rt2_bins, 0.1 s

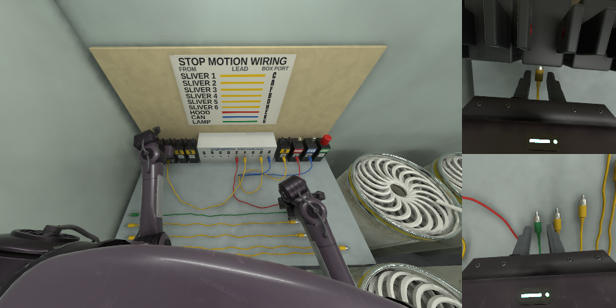R 373 -191 40, 4 -26 -96, -98 -19 1, 27. L 505 391 67, 26 5 -97, 19 -98 0, 27. Base. Head 10 52. Camera 128 14 680, 61 11 -79, 17 -98 0

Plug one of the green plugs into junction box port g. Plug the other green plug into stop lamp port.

0 128 128 128 128 128 128 192 126 128 134 128 128 128 192 128 128 128 128 128
